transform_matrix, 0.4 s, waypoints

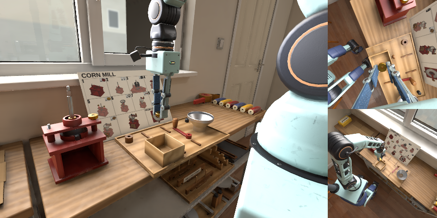R 376 -118 180, 0 0 -100, 93 -37 0, 28. Base. Camera 101 312 358, 49 -81 -32, -84 -53 5
matrix: 0.372 0.928 -0.004 0.376 0.928 -0.372 -0.002 -0.118 -0.004 -0.003 -1.000 0.180; gripper: 0.028
base: 0.000 0.000 0.000

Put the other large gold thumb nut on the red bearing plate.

matrix: -0.080 0.997 0.000 0.427 0.997 0.080 -0.001 -0.023 -0.001 0.000 -1.000 0.199; gripper: 0.000
